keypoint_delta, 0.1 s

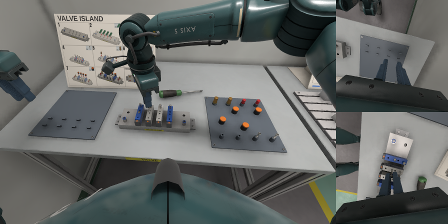R -67 324 335, 0 100 0, -41 0 91, 8. L -410 273 307, 0 100 0, -100 0 7, 24. Base. Head 0 48. Camera 429, 0 74 67, 100 0 0

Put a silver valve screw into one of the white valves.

R500505501497501507503501493 L500500500 B500500500
